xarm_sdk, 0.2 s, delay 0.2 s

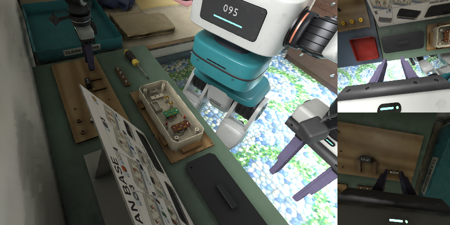R 398 -410 30, 0 0 -100, -33 -94 0, 42. L 438 360 189, 0 0 -100, -33 -94 0, 50. Base. Camera 765 289 583, -54 -40 -74, -67 74 9
right.set_servo_cartesian([397.7, -410.4, 29.6, -179.9, -0.1, -19.3])
right.set_gripper_position(279)
left.set_servo_cartesian([437.9, 359.8, 189.4, -179.9, -0.1, -19.2])
left.set_gripper_position(331)
base.move(0.0, 0.0, 0.0)

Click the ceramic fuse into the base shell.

right.set_servo_cartesian([397.4, -410.9, 25.0, -179.9, -0.1, -19.3])
left.set_servo_cartesian([438.0, 359.9, 189.7, -179.9, -0.1, -19.2])
